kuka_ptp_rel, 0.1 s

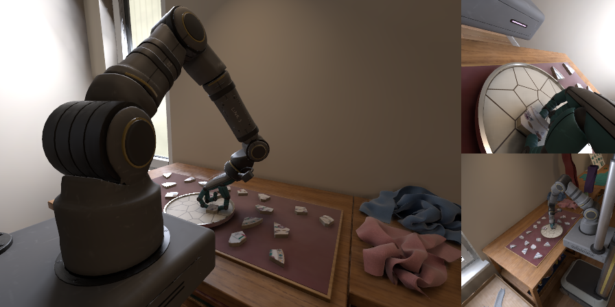R joints -16 41 -28 113 52 71 -155, 362 37 803, -9 -1 -100, -34 94 2, 14, tips 14 21 91, 14 58 91, 5 38 53. Torso joints 526. Base. Camera -102 -285 1096, 84 49 -22, 50 -86 1

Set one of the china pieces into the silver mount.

GRIP(0.1)
SET_thumb({thumb_x -0.5, thumb_y -3.8, thumb_z 1.7})
SET_index({index_x -0.2, index_y 3.4, index_z 1.8})
